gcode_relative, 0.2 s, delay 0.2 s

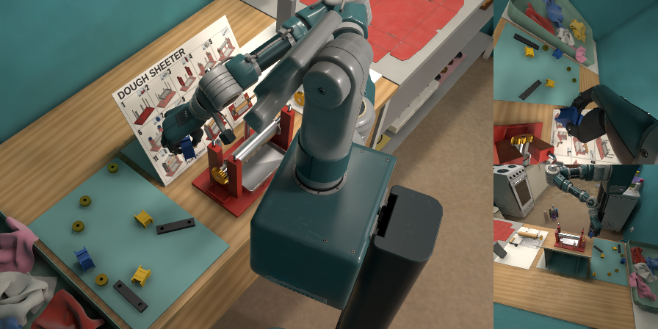R 423 -215 232, 11 -27 -96, 73 67 -11, 23, tips 16 27 124, 24 64 126, 7 64 125, -10 42 56, -22 42 51. Base. Camera -39 460 1220, 25 -55 -80, -91 -41 0

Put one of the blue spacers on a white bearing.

G91 G1 X-13.0 Y-9.6 Z4.8 A-0.4 B1.0 C7.6 S7.7
